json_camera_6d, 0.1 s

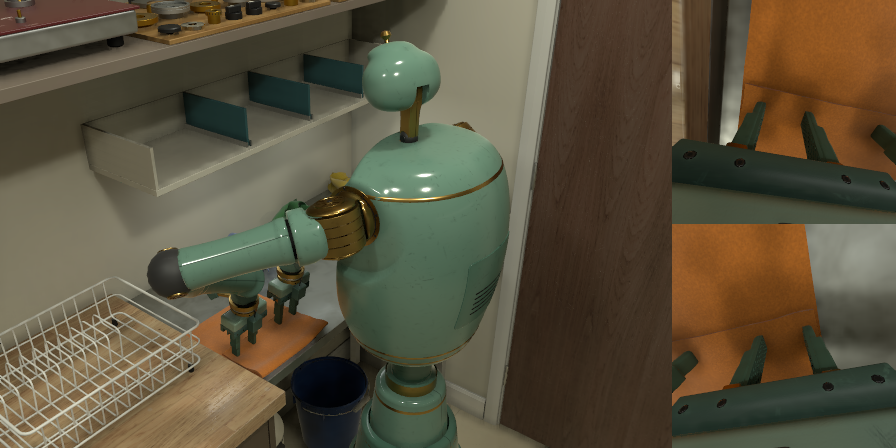R -131 234 1743, -12 84 52, 61 -35 71, 45. L -224 294 1636, -8 81 58, 61 -42 67, 45. Base. Camera 1919, -1 -88 -48
{"right": {"position": [-0.131, 0.234, 1.743], "rotation": [-0.781, -0.408, 0.472, 0.612, -0.350, 0.709], "gripper": 0.045}, "left": {"position": [-0.224, 0.294, 1.636], "rotation": [-0.788, -0.405, 0.464, 0.611, -0.417, 0.673], "gripper": 0.045}, "base": [0.000, 0.000, 0.000]}

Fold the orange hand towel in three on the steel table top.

{"right": {"position": [-0.132, 0.233, 1.744], "rotation": [-0.781, -0.407, 0.474, 0.613, -0.349, 0.709], "gripper": 0.045}, "left": {"position": [-0.225, 0.293, 1.636], "rotation": [-0.788, -0.403, 0.465, 0.610, -0.419, 0.672], "gripper": 0.045}, "base": [0.000, 0.000, 0.000]}
